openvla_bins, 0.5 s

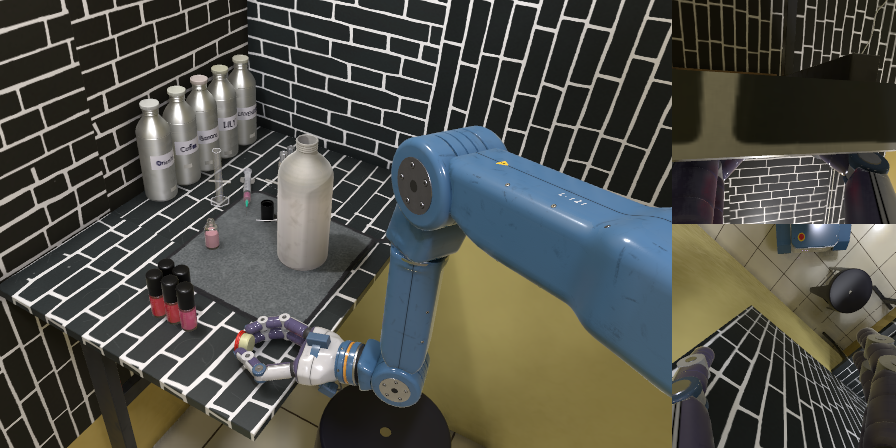R 577 -237 803, -7 80 60, -96 12 -26, 126, tips 0 -75 146, 12 74 147, -12 74 147. L -130 182 869, -94 -9 34, -33 55 -76, 23, tips 0 20 145, 12 -21 147, -12 -20 146. Camera 703, 7 -79 -61

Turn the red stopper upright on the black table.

128 128 128 128 128 128 255 128 128 128 128 128 128 128 128 128 128 128 128 128 128 128 45 128 134 130 128 120 130 128 126 128
